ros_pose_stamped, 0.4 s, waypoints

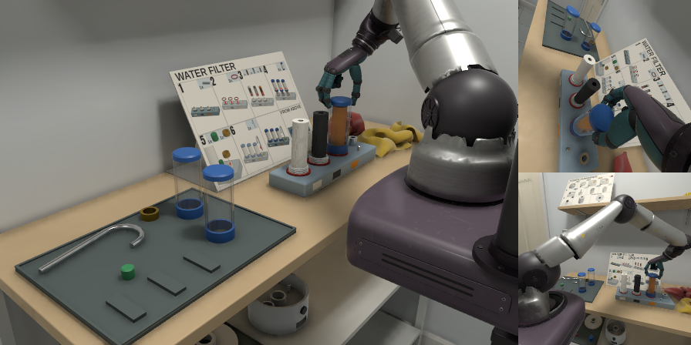R 485 -383 178, 0 1 -100, 56 83 0, 53, tips 14 11 124, 24 80 125, 7 79 125, -10 40 66, -21 39 59. Base. Camera -124 648 484, 60 -70 -39, -76 -65 0
pose: {position: {x: 0.4850, y: -0.3830, z: 0.1777}, orientation: {x: -0.295, y: -0.956, z: -0.003, w: 0.000}}
gripper: {position: 0.0531}
thumb: {thumb_x: 0.0144, thumb_y: 0.0115, thumb_z: 0.1242}
index: {index_x: 0.0240, index_y: 0.0802, index_z: 0.1253}
middle: {middle_x: 0.0066, middle_y: 0.0789, middle_z: 0.1254}
ring: {ring_x: -0.0098, ring_y: 0.0403, ring_z: 0.0657}
little: {little_x: -0.0213, little_y: 0.0389, little_z: 0.0591}
base: {forward: 0.0000, left: 0.0000, turn_left: 0.000}

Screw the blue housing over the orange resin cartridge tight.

pose: {position: {x: 0.4848, y: -0.3829, z: 0.1782}, orientation: {x: -0.702, y: -0.712, z: 0.000, w: -0.001}}
gripper: {position: 0.0334}
thumb: {thumb_x: 0.0178, thumb_y: 0.0494, thumb_z: 0.1145}
index: {index_x: 0.0218, index_y: 0.0617, index_z: 0.1220}
middle: {middle_x: 0.0058, middle_y: 0.0589, middle_z: 0.1199}
ring: {ring_x: -0.0098, ring_y: 0.0402, ring_z: 0.0608}
little: {little_x: -0.0208, little_y: 0.0389, little_z: 0.0561}
